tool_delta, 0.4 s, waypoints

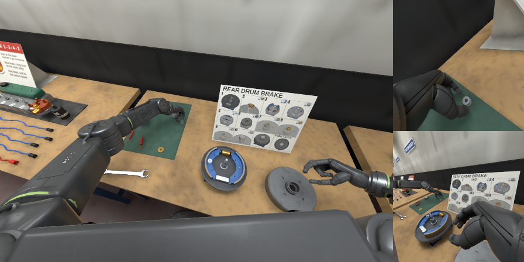R 361 422 126, -76 64 -9, -12 0 99, 19, tips 12 23 104, 20 55 105, 6 55 105, -8 33 56, -18 33 50. L -94 609 522, 15 98 -9, -53 0 -85, 17, tips 12 -18 105, 13 -60 106, 5 -36 63, -8 -33 55, -18 -33 50. Base. Head -3 54. Camera 643, 0 81 58, 100 0 0

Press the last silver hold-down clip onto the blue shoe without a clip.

R500500500500500500501t500499500i500500500r500500500l500500500 L499500518500500500499t500499500i500500500m500500500r500500500l500500500 B500500500
